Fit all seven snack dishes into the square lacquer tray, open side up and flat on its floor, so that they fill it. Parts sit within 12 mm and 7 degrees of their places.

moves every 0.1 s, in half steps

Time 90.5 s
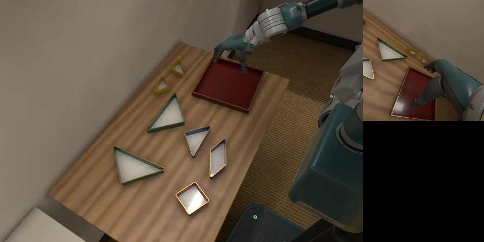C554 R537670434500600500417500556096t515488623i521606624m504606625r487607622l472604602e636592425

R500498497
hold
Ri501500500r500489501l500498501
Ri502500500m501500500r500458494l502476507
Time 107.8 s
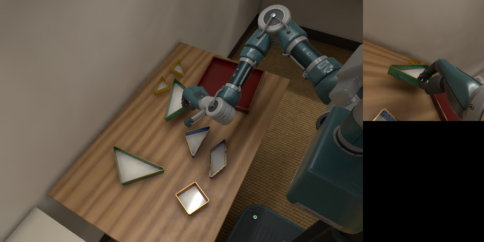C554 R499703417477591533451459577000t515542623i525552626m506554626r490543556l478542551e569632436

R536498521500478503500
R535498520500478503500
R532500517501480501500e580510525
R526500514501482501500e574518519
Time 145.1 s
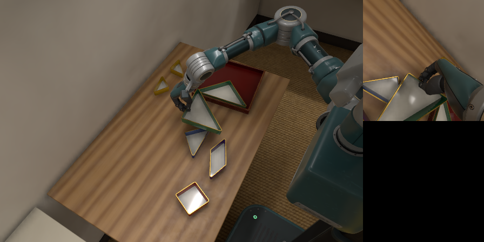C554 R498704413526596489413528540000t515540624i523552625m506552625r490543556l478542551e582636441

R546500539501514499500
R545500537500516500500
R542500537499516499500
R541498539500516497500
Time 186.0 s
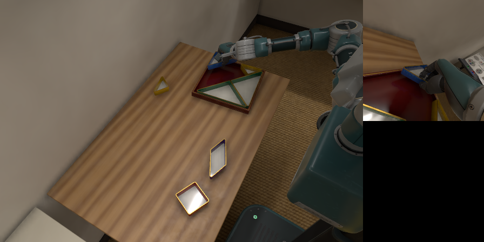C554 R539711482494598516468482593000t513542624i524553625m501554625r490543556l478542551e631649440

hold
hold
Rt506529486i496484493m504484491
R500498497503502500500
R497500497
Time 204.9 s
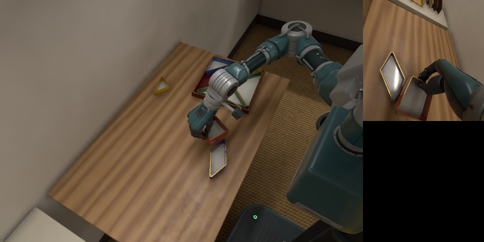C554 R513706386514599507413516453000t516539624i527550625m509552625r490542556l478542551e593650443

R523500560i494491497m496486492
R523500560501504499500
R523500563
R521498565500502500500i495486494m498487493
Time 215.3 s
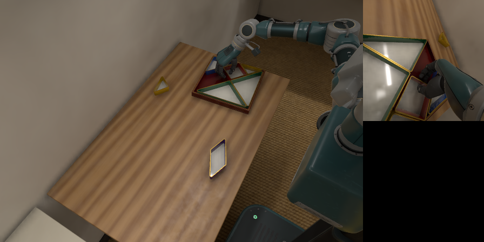C554 R543717473512599506405513471018t515530624i524563625m506563626r490540566l479539559e629648441

R500462497
R503468497
R502476496
R499484496
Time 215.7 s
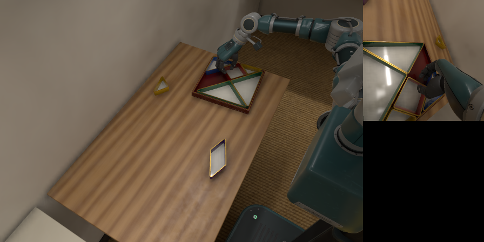C554 R543711473512599506405513471018t515530624i524563625m506563626r490540566l479539559e630646440

hold
hold
hold
R497494497t500499500i500501500m500501500
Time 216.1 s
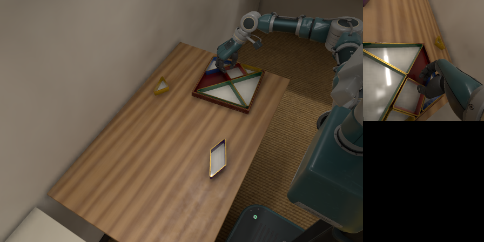C554 R543710473512599506405513471018t515530624i524563625m506563626r490540566l479539559e630646440

R492490497
R479484495501502501500
R468482492501504501500
R452480489500508500500
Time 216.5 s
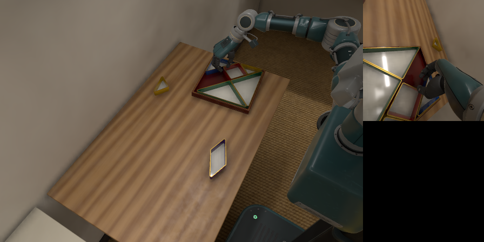C554 R538707472512599506404513474020t515529624i524564625m506564626r490540566l479539559e628646441

R437480487499514501500e456496511
R427486486500518503500
R423492484500520503500
R420496484500522503500
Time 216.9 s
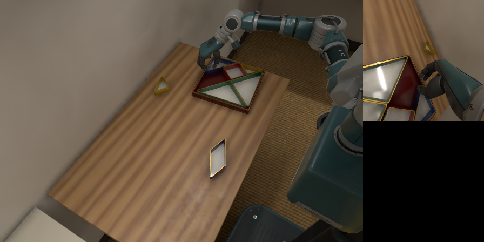C554 R521705469511599504402511487020t515529624i524564625m506564626r490540566l479539559e617646443

R419498485500522503500
R417498487500522503500
R416498488500522503500
R417500487500522503500
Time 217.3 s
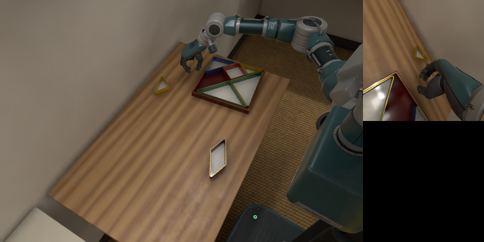C554 R503705467510600501401510503020t515529624i524564625m506564626r490540566l479539559e602647444

R419502485501520501500
R417502484501520501500e424500488
R416500482500522503500e421494485
R417498481500522503500
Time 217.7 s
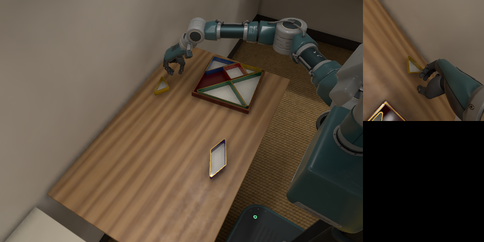C554 R484705464509600499402509519020t515529624i524564625m506564626r490540566l479539559e586647441

R423498481500520503500
R430504483500518503500
R440512488501516504500
R455520490501510501500
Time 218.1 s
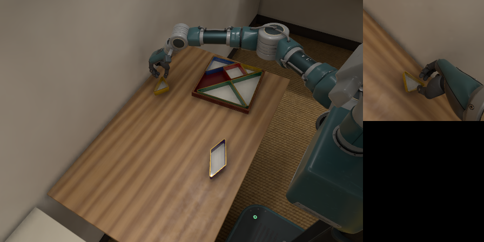C554 R469707461507600497405507532020t515529624i524564625m506564626r490540566l479539559e571648436

R471524492501506501500
R483526494
R492526494
R496518496
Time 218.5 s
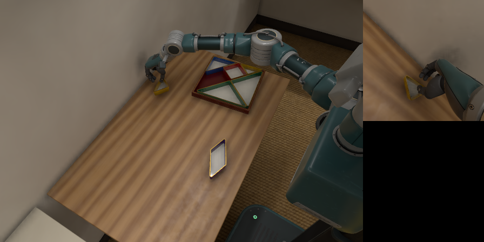C554 R466713460507600497406507533020t515529624i524564625m506564626r490540566l479539559e565651433

R499512496
hold
hold
hold
R501500499
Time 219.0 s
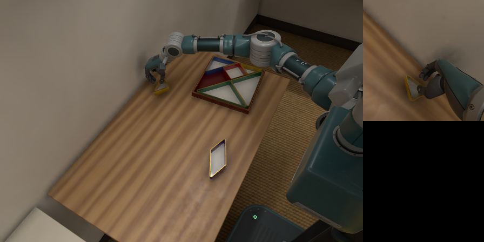C554 R466714460506600498406507533020t515529624i524564625m506564626r490540566l479539559e565652433

R501504499
R500508497
R501508499
R500510500500502500500
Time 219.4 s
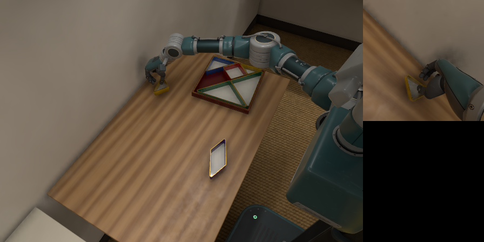C554 R466716461506600497406507533020t515529624i524564625m506564626r490540566l479539559e565653432

R500510500
R501510499
R502510496
R502512496
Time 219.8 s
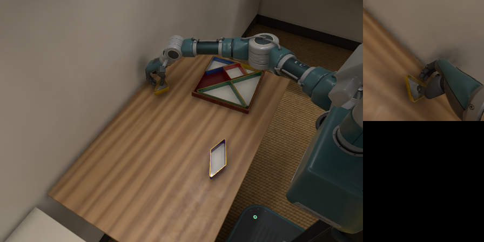C554 R465719461506600497406507534020t515529624i524564625m506564626r490540566l479539559e564654432

R502510496
R500508497501500499500
R500508497
R502508496
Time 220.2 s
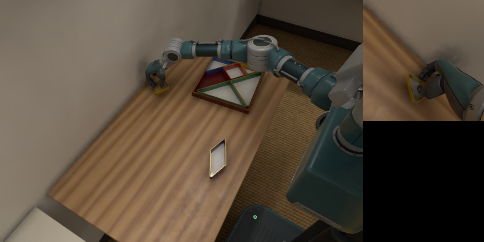C554 R465722461507600498406508534020t515529624i524564625m506564626r490540566l479539559e563656431

hold
hold
Ri500499500m500499500
Rt500505500i500495500m500494500
hold
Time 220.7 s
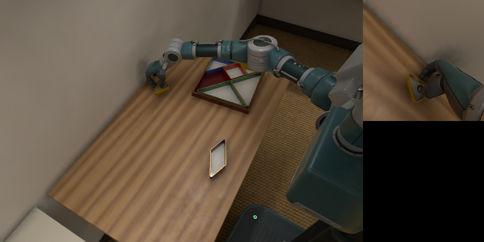C554 R465722461507600498406507534015t515531624i524562626m506561626r490540566l479539559e563656431

Ri500495500m500494500
Rt500504500i500494500m500494500
Rt500504500i500495500m500494500
Ri500494499m500494499
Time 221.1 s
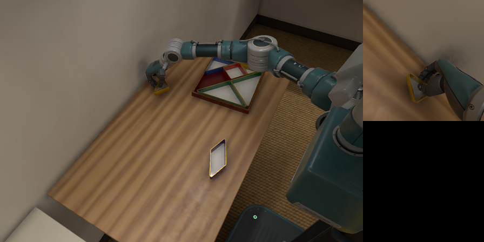C554 R465722461507600498406507534003t515536624i524555626m506554626r490540566l479539559e563656431

Rt500504500i500494499m500496499
Rt500502500i500496500m500499499
Rt501508497i499497499m500496498r500500499l500500499
Rt502516494i498494497m499492496r500500497l501500497
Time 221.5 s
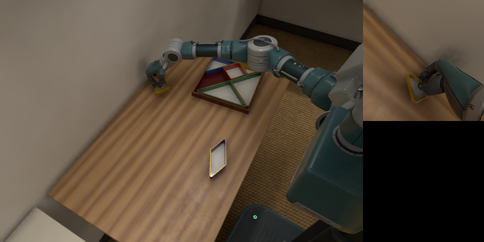C554 R465722461507600498406507534000t515538624i524552625m506552625r490540565l478539559e563656431

Rt502522490i497491495m499489494
Rt502521491r500500497
Ri497490496r500500497l501501498
Rl501501498
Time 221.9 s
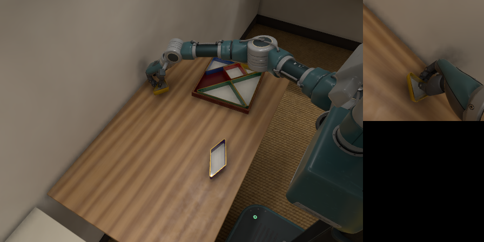C554 R465722461507600498406507534000t515539624i523553625m506552625r490540562l479540556e563656431

Rr500500497l500500498
Rm499490495r500500497l500500498
hold
Rr500501497l500501498
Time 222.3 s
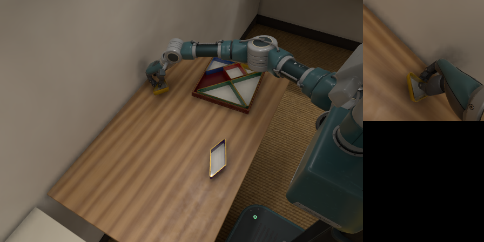C554 R465722461507600498406507534000t515539624i523552625m507551625r490540559l479540553e563656431

R503494497
R503490497
R502484496r499501499l500501499
R503480494
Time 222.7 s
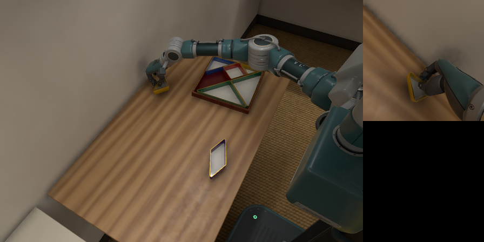C554 R466720461507600498406507534000t515539624i523552625m507551625r490541557l478541552e564655431

R504474496e506486503
R507468496r500501499e508480506
R510466493
R513464493
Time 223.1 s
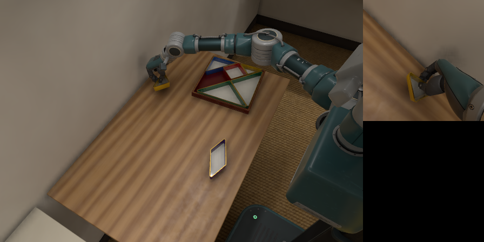C554 R467714460507600498406507534000t515539624i523552625m507551625r490542556l478541551e566651434

R516464494
R524468497
R534474499
R545482502
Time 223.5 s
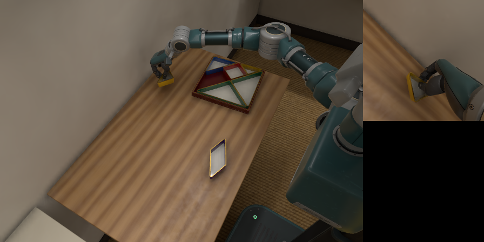C554 R473708461507600498406507534000t515539624i523552625m507551625r490542556l478541551e573648437

R552488504
R559492505
R564496504500502500500
R566498504e563494515
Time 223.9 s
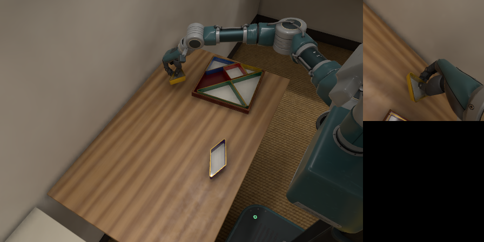C554 R486707462507600498407507535000t515539624i523552625m507551625r490542556l478541551e586647441

R568500506e563492513
R565500506e558496510
R562498505e555498507
R562498505
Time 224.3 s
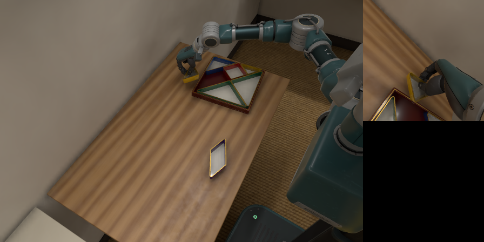C554 R500707464507600498407507535000t515539624i523552625m507551625r490542556l478541551e600645444

R565498506499502499500
R568498509
R566498510
R566498510
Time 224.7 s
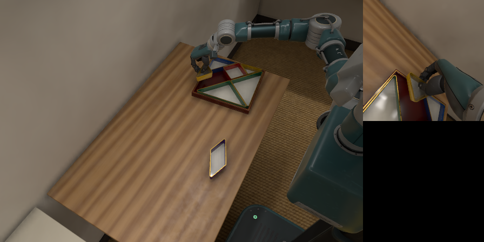C554 R515707467507600498407507536000t515539624i523552625m507551625r490542556l478541551e613645444

R565498508
R561500507500502500500
R554502505
R545506505
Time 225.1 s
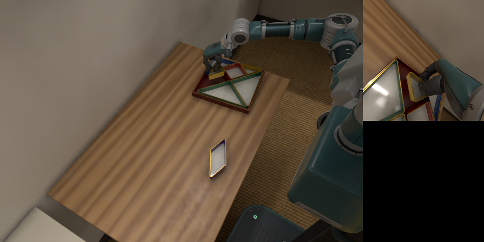C554 R527707469507600498407507537000t515539624i523552625m507551625r490542556l478541551e625644442

R535508503
R524508500
R511510498
R506510497
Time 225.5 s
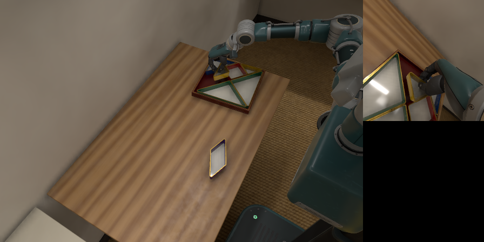C554 R532710469507600497407507537000t515539624i523552625m507551625r490542556l478541551e630644441

R503508497
hold
R501500499
hold
